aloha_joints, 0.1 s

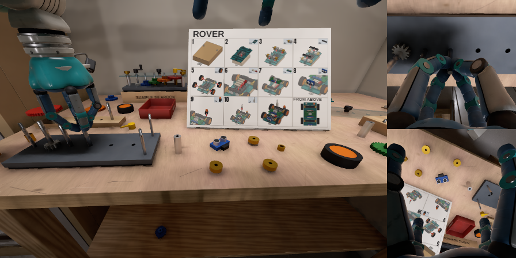R joints 93 17 -47 96 93 -115 8, 354 17 247, 0 0 -100, 0 100 0, 126, tips 0 -73 123, 72 0 123, 0 72 123, -72 0 123. L joints 43 82 -42 133 -94 89 37, 329 335 71, 0 0 -100, 92 -39 0, 3, tips 0 6 122, 8 0 123, 0 -10 123, -8 0 123. Torso joints 404. Base. Head 19 29. Camera 163 30 202, 83 29 -48, 33 -94 0
[0.754, 1.426, -0.735, 2.324, -1.640, 1.560, 0.649, 0.02, 0.000, 0.006, 0.122, 0.008, 0.000, 0.123, 0.000, -0.010, 0.123, -0.008, 0.000, 0.123, 1.623, 0.295, -0.827, 1.673, 1.631, -2.012, 0.138, 1.00, 0.000, -0.073, 0.123, 0.072, 0.000, 0.123, 0.000, 0.072, 0.123, -0.072, 0.000, 0.123, 0.404, 0.000, 0.000, 0.000, 0.339, 0.504]

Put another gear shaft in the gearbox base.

[0.749, 1.423, -0.739, 2.324, -1.650, 1.556, 0.650, 0.00, 0.000, -0.003, 0.116, -0.009, -0.001, 0.112, 0.000, 0.007, 0.112, 0.009, -0.001, 0.112, 1.623, 0.295, -0.827, 1.673, 1.631, -2.012, 0.138, 1.00, 0.000, -0.073, 0.123, 0.072, 0.000, 0.123, 0.000, 0.072, 0.123, -0.072, 0.000, 0.123, 0.404, 0.000, 0.000, 0.000, 0.339, 0.504]
